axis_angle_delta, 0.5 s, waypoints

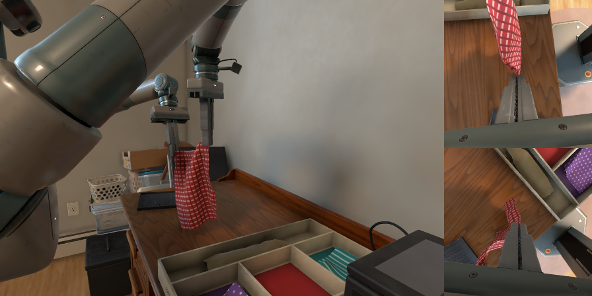R 495 38 311, 0 -5 -100, -83 -56 3, 2. L 475 232 242, -5 -42 -91, -100 0 5, 2. Base. Camera 158 -584 423, 52 84 -18, 85 -52 2

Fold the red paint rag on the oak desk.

right position: -2.2 -1.3 -1.7; rotation: 0.01 0.16 -0.99 19.7; gripper: 0.0
left position: -1.3 0.4 2.1; rotation: 0.98 0.18 -0.06 14.9; gripper: 0.0
base: 0.0 0.0 0.0
